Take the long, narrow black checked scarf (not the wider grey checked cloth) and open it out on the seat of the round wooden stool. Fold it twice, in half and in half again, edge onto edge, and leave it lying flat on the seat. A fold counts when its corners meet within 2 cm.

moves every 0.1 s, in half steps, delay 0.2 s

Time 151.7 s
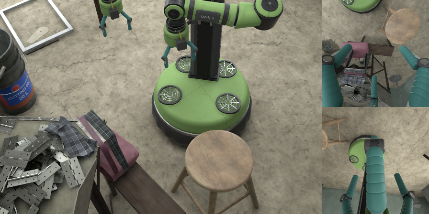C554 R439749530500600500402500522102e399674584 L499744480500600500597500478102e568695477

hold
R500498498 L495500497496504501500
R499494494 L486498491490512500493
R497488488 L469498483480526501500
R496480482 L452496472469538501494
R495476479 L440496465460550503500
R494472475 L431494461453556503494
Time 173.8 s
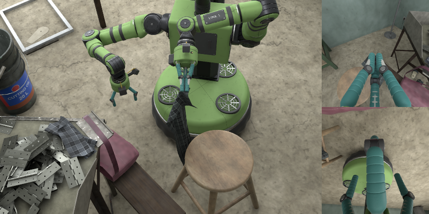C554 R435839510500600500402500522102e400802568 L504747447493535406413453489004e577720512

hold
hold
hold
hold
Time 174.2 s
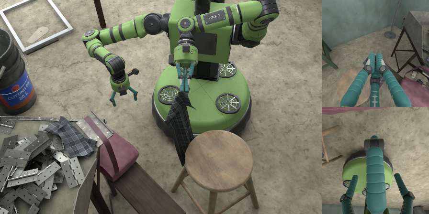C554 R435839510500600500402500522102e400802568 L504747447493535406413453489004e577720512

hold
hold
hold
hold
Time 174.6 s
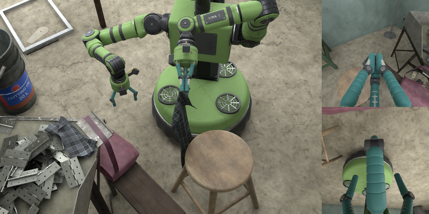C554 R435839510500600500402500522102e400802568 L504747447493535406413453489004e577720512

hold
hold
hold
hold
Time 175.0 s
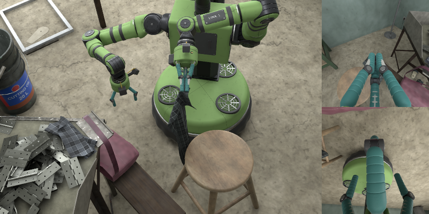C554 R435839510500600500402500522102e400802568 L504747447493535406413453489004e577720512

hold
hold
hold
hold
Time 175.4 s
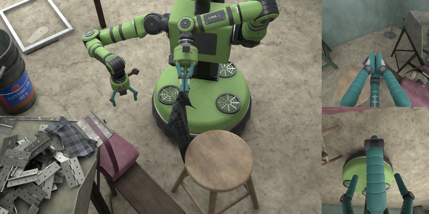C554 R435839510500600500402500522102e400802568 L504747447493535406413453489004e577720512

hold
hold
hold
hold
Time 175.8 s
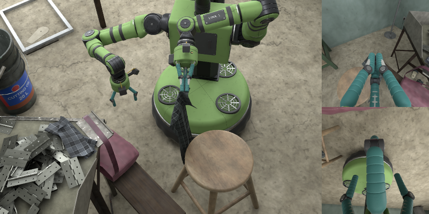C554 R435839510500600500402500522102e400802568 L504747447493535406413453489004e577720512

hold
hold
hold
hold
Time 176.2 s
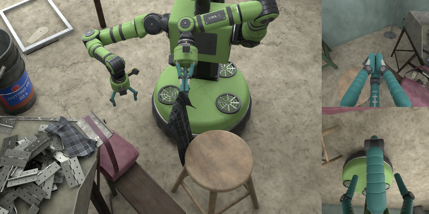C554 R435839510500600500402500522102e400802568 L504747447493535406413453489004e577720512

hold
hold
hold
hold
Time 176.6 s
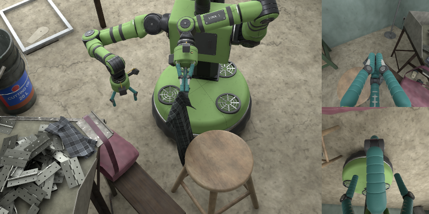C554 R435839510500600500402500522102e400802568 L504747447493535406413453489004e577720512

hold
hold
hold
hold
